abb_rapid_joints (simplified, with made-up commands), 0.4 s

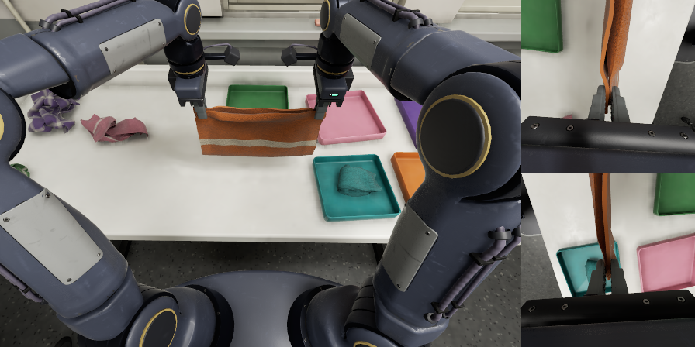R joints -50 30 -46 81 0 75 -82, 493 -139 274, 8 0 -100, 100 0 8, 7. L joints -14 24 8 81 -24 79 -64, 495 140 274, 9 0 -100, -100 0 -9, 7. Torso joints 529. Base. Head 0 56. Camera 44 0 681, 56 0 -83, 0 -100 0
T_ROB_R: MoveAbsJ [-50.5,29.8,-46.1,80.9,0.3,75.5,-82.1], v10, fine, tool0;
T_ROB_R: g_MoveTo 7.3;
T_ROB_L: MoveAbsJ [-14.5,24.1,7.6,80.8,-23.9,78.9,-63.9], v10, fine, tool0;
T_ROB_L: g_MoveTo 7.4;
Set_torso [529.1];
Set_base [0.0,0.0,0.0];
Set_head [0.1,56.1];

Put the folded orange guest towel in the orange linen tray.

T_ROB_R: MoveAbsJ [-50.4,29.8,-46.0,80.9,0.3,75.5,-82.3], v400, fine, tool0;
T_ROB_R: g_MoveTo 5.1;
T_ROB_L: MoveAbsJ [-14.5,24.1,7.5,80.7,-24.0,79.0,-63.7], v400, fine, tool0;
T_ROB_L: g_MoveTo 4.6;
Set_base [-16.9,-126.4,0.0];
Set_head [0.0,56.1];
